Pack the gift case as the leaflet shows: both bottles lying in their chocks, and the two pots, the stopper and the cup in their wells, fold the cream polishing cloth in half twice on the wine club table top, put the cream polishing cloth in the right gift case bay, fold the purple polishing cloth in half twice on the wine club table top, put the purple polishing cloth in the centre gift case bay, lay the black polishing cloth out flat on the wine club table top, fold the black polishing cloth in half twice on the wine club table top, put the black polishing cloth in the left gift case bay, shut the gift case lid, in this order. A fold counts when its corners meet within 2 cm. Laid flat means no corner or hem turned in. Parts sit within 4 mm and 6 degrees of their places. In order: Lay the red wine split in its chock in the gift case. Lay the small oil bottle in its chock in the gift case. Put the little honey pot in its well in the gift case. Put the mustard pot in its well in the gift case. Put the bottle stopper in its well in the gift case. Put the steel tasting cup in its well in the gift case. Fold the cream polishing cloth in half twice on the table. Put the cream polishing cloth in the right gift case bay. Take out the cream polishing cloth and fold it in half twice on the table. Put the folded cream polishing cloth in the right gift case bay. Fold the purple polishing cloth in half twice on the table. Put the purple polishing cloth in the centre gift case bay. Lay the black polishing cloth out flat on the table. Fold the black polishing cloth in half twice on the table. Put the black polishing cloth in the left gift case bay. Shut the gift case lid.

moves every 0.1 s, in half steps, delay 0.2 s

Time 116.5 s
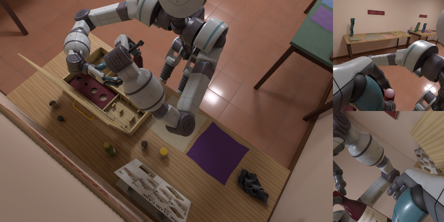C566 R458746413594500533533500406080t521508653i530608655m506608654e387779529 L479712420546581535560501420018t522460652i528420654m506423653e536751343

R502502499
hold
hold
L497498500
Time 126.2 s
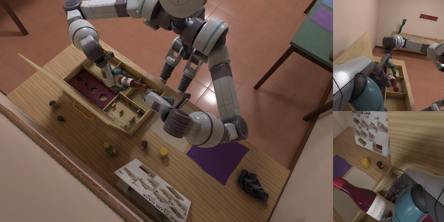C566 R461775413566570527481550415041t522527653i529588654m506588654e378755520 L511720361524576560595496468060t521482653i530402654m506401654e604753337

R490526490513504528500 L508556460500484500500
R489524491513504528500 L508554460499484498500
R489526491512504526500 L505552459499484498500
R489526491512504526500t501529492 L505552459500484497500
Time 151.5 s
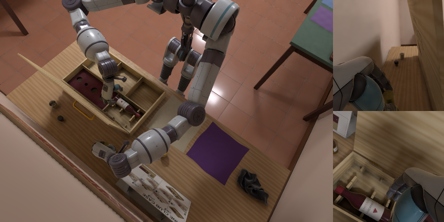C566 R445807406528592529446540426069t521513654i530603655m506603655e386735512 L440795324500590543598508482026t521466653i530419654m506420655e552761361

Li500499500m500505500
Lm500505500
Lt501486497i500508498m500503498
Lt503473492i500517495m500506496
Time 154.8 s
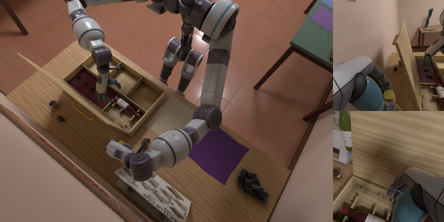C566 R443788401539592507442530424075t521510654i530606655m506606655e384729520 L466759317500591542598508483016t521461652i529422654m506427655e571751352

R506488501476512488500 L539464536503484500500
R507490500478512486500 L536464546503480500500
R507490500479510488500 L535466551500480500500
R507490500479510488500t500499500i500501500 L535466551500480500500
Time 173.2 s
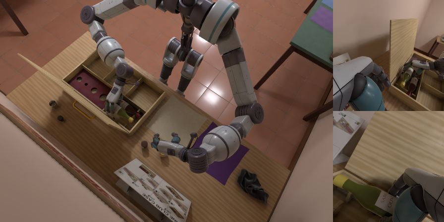C566 R441822391490594468446468422032t522529652i530582654m506581654e400769527 L519764330497574568598490515060t521482653i530402654m506402655e630757362

R499508498499500498500
R500508500
R501508502
R500508500e498500497
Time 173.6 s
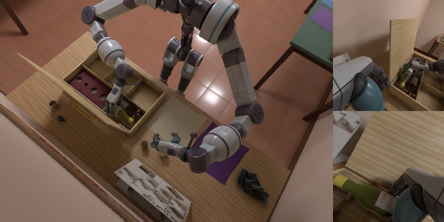C566 R441825390490594468446468422032t522529652i530582654m506581654e401770528 L519764330497574568598490515060t521482653i530402654m506402655e630757362

R500508500e498500497
R500508500
R500508500
R500508500
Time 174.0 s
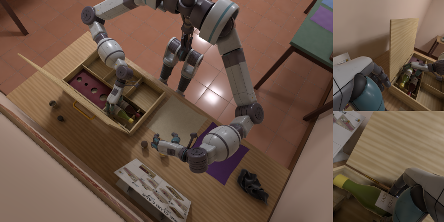C566 R441827390491594468446468422032t522529652i530582654m506581654e400771528 L519764330497574568598489515060t521482653i530402654m506402655e630757361

R500510500
R500510500
R501508502
hold
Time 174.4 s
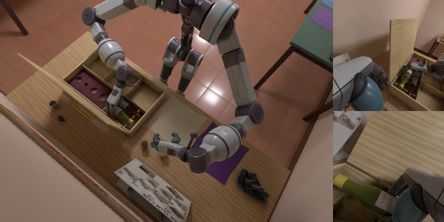C566 R441829390490594468446468422032t522529652i530582654m506581654e401772528 L519764330497574568598490515060t521482653i530402654m506402655e630757361

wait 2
R499496498
R498496497
R496498495
R494498492
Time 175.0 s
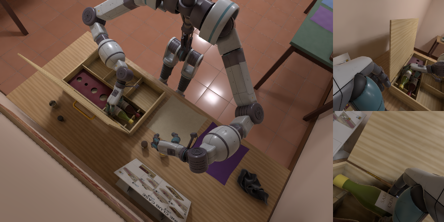C566 R441830390491594468446468422032t522529652i530582654m506581654e402772528 L519764330497574568598490515060t521482653i530402654m506402655e630757361

R500500500
hold
hold
hold
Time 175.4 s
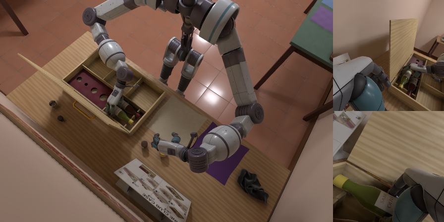C566 R441830390490594467446467423032t522529652i530581654m506580654e402773528 L519764330497574568598490515060t521482653i530402654m506402655e630757361

hold
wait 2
R499494498
R499492498
R498490497
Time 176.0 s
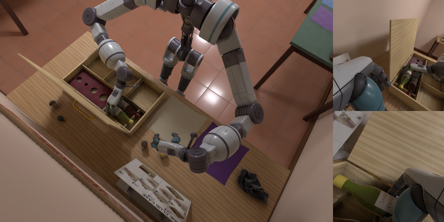C566 R441830390490594467446468423032t522529652i530581654m506580654e402773528 L519764330497574568598490515060t521482653i530402654m506402655e630757361

R496492495
R495494494
R494496492m501491497
R493496490
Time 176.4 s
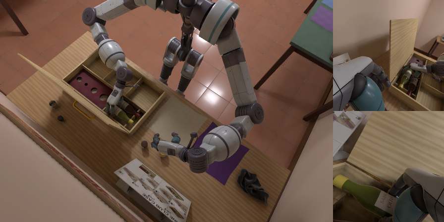C566 R441830390490594468446468423031t522529652i530581654m506579654e402773528 L519764330497574568598490515060t521482653i530402654m506402655e630757361

R500500500500500500500
R500498500
hold
R500496500
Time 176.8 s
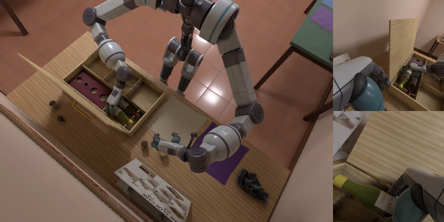C566 R440830390490594467445467423032t522529652i530581654m507580654e402773528 L519764330497574567598490515060t521482653i530402654m506402655e630757361

hold
hold
Rt503533490i499478492m500491496
R500496500t502526493i499482494m500494497
Rt501518496i500487496m500496498
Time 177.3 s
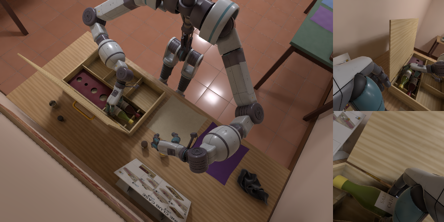C566 R440830390490594467445467423031t522529652i530581654m507580654e402773528 L519764330497574568598490515060t521482653i530402654m506402655e630757361

Rt501508499i501495499m500498500
Rt501500500i501500500m500500501
R500498500t501500500i500501500m500501500
R501500502i500501500
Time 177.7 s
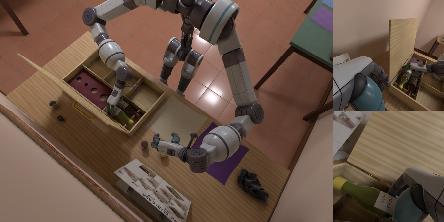C566 R440829390490594467445468423033t521527653i530581654m507580654e402773528 L519764330497574568598490515060t521482653i530402654m506402655e630757361

Rt500501500i500501500m500502500
Rt500500499i500502500m500503500
Ri500502500m500503500
hold
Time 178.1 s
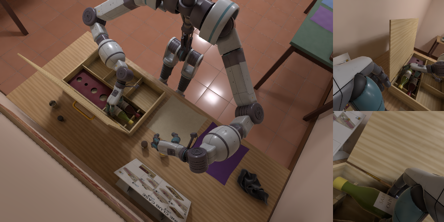C566 R441830390490594467445467423037t522525653i530583655m507581654e402773528 L519764330497574568598490515060t521482653i530402654m506402655e630757361

Rt500500499i499503499m501505500
Ri500501500
R500498500t499498500i500505500m500512500
R500498500t499500501m499513501
Rt499497501i500506500m499517500
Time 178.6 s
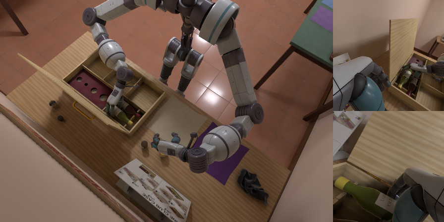C566 R441830390490594467445467423042t522522652i529587654m507583654e402773528 L519764330497574568598490515060t521482653i530402654m506402655e630757361

Rt499495501m499518501
R496500498t500494501i500503500m499519501
Rm499519502
Rt500493501m499520502
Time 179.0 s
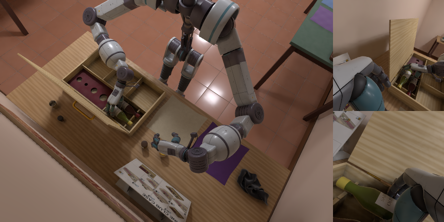C566 R441829390490594467445468423046t521523653i530592654m506587652e402773528 L519764330497574568598490515060t521482653i530402654m506402655e630757361

Rt500492500m498520502
Rt500491500m498521502
Rt501490500m498522503
Rm498523503
Rt501488501m498524503
Rm499524502
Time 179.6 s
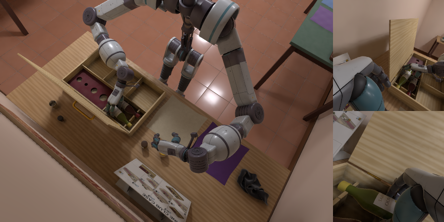C566 R442829391491594467445468423047t521524653i530594654m506589653e402773528 L519764330497574568598490515060t521482653i530402654m506402655e630757361

Rt501487500m499525502
hold
R493500493t501487499m499526502
R493496493
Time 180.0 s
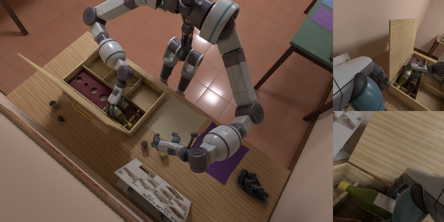C566 R442829391491594468445468423050t521522654i530594654m506590654e402773528 L519764330497574568598490515060t521482653i530402654m506402655e630757361

R491490491m499526501
R490488493t501487500m499527501
R490486493
R494496495t500497500i500501500m500513500
